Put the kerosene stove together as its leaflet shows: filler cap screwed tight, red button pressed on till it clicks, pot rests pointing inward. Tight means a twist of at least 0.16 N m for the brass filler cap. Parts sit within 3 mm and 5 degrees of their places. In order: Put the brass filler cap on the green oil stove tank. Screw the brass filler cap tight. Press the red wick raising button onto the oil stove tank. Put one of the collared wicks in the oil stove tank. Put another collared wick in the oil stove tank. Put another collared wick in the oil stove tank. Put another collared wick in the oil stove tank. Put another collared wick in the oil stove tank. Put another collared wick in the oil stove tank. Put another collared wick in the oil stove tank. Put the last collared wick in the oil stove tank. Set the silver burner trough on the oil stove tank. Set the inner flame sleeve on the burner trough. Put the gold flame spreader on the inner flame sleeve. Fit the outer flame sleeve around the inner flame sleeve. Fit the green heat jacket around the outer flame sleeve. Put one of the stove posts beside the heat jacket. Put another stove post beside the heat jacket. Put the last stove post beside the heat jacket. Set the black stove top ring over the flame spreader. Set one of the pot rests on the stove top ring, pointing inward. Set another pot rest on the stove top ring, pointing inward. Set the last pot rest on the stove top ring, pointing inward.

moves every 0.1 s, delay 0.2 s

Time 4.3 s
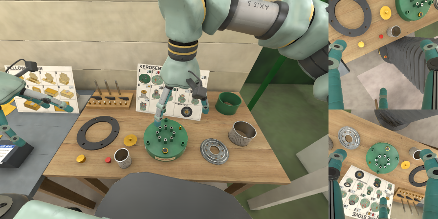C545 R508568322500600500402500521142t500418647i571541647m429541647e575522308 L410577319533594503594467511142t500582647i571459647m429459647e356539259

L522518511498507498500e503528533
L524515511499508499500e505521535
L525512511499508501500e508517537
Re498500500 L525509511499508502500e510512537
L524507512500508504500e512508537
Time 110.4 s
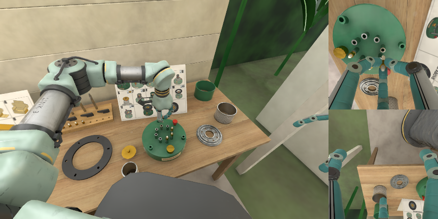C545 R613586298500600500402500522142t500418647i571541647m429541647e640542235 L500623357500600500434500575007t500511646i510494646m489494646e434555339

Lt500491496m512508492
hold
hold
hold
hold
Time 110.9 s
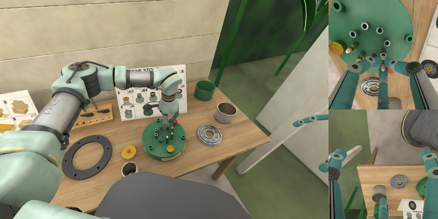C545 R613585298500600500402500522142t500418647i571541647m429541647e640542235 L503627357500600500435500576007t500511646i510495646m489494646e436557339

L499499499
L498499499
L497500499
hold
L498499499
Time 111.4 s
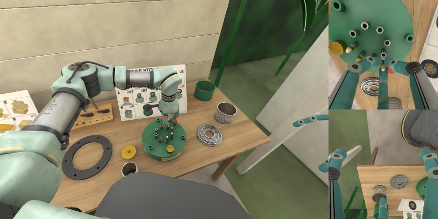C545 R613586298500600500402500522142t500418647i571541647m429541647e640542235 L503627357500600500435500576007t500511646i510495646m489494646e435557339

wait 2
L499499499
L499500499
L499501499
L499502499
L499503499
L499504499
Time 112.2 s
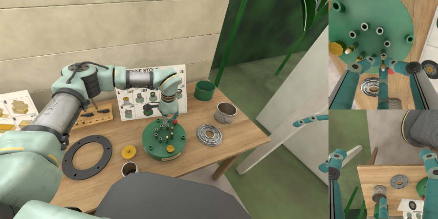C545 R613586298500600500402500522142t500418647i571541647m429541647e640542235 L503628357500600500435500576007t500511646i510495646m489494646e435558339

L499504499
L498505499
L498505499
L498505499
L499505500
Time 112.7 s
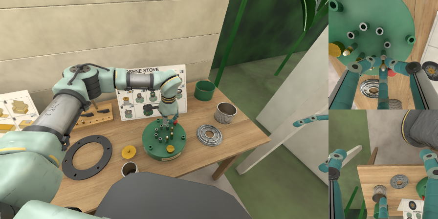C545 R613586298500600500402500522142t500418647i571541647m429541647e640542235 L503630357500600500435500576007t500511646i510495646m489494646e435559339

L499505500
L499506499
L499505499
L499505499
L499505499
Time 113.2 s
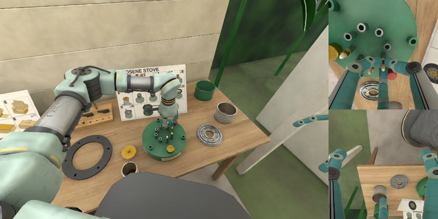C545 R613586298500600500402500522142t500418647i571541647m429541647e640542235 L503633357500600500435500576007t500511646i510495646m489494646e436561339

L499504499
hold
L499500499
hold
hold
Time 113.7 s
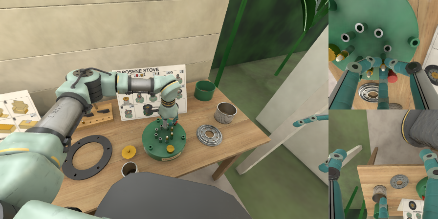C545 R613586298500600500402500522142t500418647i571541647m429541647e640542235 L503635357500600500435500576008t500512647i511494647m489494646e436562339

Lt500495498i494504497m506504497
L499499499t500499500i499500500m501500500
L499498499t500502500i501499500m499499500
Lt500503500i502499500m498499500
L499498499t500504499i503498499m497498499
L499496499t500505500i505497500m496498500
L499489499i504497500
L498480499t500504501i504497501m496498501
L496470499t500503500i503498500
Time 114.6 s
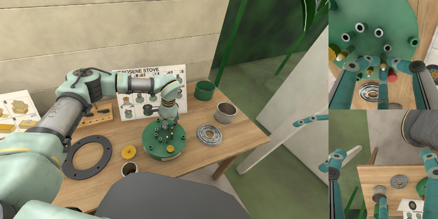C545 R613586298500600500402500522142t500418647i571541647m429541647e640542235 L503634357500600500435500576019t500518646i515492646m485491646e436561339

L491465500
L478471502500498500500m499499500
L462482504500497500500
L444494506500496500500e454492491
L432501508500496500500
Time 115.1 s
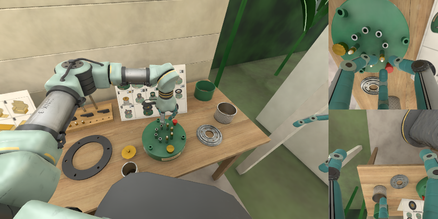C545 R613586298500600500402500522142t500418647i571541647m429541647e640542235 L497623358500600500433500575025t500521646i518490646m482490646e429554338

L425505508500495500500
L424507508500495500500
L423507508500495500500
L424506509500495500500
L424506509500495500500
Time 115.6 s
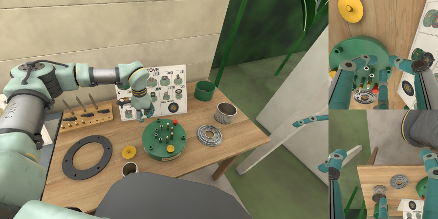C545 R613586298500600500402500522142t500418647i571541647m429541647e641542235 L467625362500600500429500570025t500521646i518490646m482490646e405554330

L424506508500495500500
L423507508500495500500
L423507508500495500500
L423506509500495501500
L424506509500495501500
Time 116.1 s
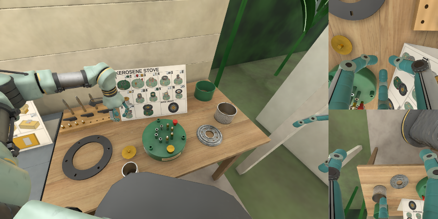C545 R613586298500600500402500522142t500418647i571541647m429541647e641542235 L435628367501600500423501564025t500521646i518490646m482490646e385555318

L425506509500495501500
L425506509500495500500
L425506509500495500500e488500486
L426506508501495500500
L435510507501496501500
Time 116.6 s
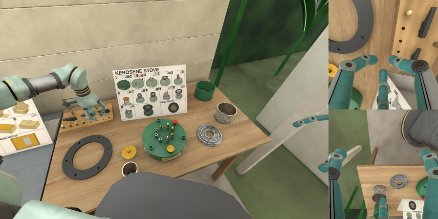C545 R613586298500600500402500522142t500418647i571541647m429541647e641542235 L403631372501600499419501559025t500521646i518490646m482490646e376556308

L447514505501497501500
L467518503500498501500
L483517501
L494512500
hold
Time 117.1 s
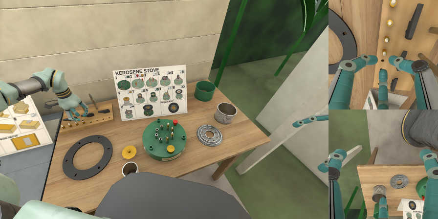C545 R613586298500600500402500522142t500418647i571541647m429541647e641542235 L382638375500600500416501555026t500521646i518490646m482490646e375559307

hold
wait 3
L501498499
L502498499
hold
hold
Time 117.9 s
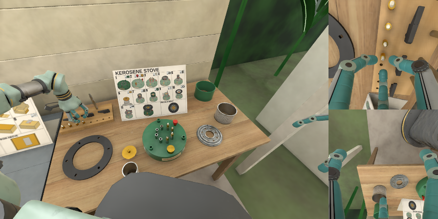C545 R613586298500600500402500522142t500418647i571541647m429541647e641542235 L382640375500600500416500555026t500521646i518490646m482490646e375559307

hold
L500507499
L500516499
L500522499
L500521499t500496500i497502500m503502500
